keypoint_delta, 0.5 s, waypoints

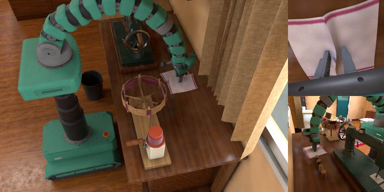R 191 1103 1040, 10 99 4, -36 0 93, 24. Camera 1118, -1 77 64, 100 1 0

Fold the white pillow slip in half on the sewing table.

R497502499494499523510499482
